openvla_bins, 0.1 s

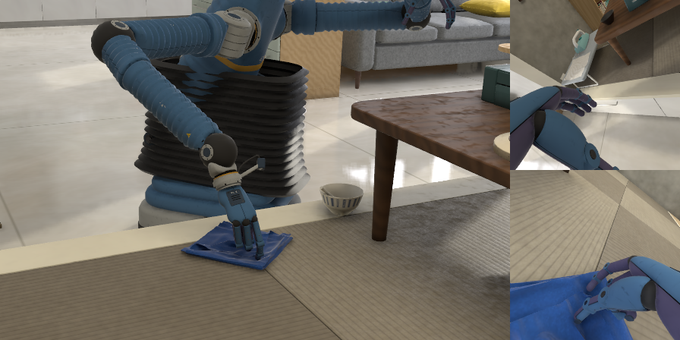R -12 182 1750, 12 89 44, 32 38 -87, 16, tips 16 23 145, 23 73 141, 6 34 81, -9 31 71. L 543 -467 2426, -2 95 32, -94 -13 31, 116, tips 15 27 139, 23 -111 142, 6 -111 142, -10 -112 137. Camera 749, 2 -95 -32

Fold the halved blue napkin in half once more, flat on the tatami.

128 127 128 118 125 123 44 128 128 128 128 128 128 128 128 128 128 128 128 128 128 128 128 128 128 255 128 128 128 128 128 128 128 128 128 128 128 128
